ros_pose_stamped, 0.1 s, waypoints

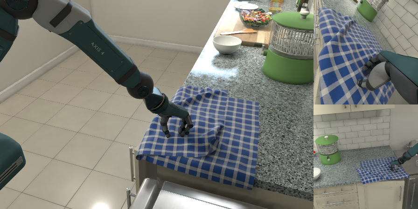R 412 -453 926, 1 -1 -100, 59 -81 1, 29, tips 15 26 124, 21 70 125, 4 71 125. Camera -310 -640 1523, 79 27 -55, 33 -94 1
pose: {position: {x: 0.4117, y: -0.4525, z: 0.9256}, orientation: {x: 0.951, y: 0.309, z: 0.003, w: 0.004}}
gripper: {position: 0.0292}
thumb: {thumb_x: 0.0149, thumb_y: 0.0261, thumb_z: 0.1240}
index: {index_x: 0.0212, index_y: 0.0700, index_z: 0.1254}
middle: {middle_x: 0.0038, middle_y: 0.0706, middle_z: 0.1251}

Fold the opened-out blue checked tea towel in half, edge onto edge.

pose: {position: {x: 0.4050, y: -0.4465, z: 0.9225}, orientation: {x: 0.950, y: 0.311, z: 0.003, w: 0.005}}
gripper: {position: 0.0317}
thumb: {thumb_x: 0.0155, thumb_y: 0.0236, thumb_z: 0.1245}
index: {index_x: 0.0212, index_y: 0.0693, index_z: 0.1251}
middle: {middle_x: 0.0037, middle_y: 0.0706, middle_z: 0.1252}
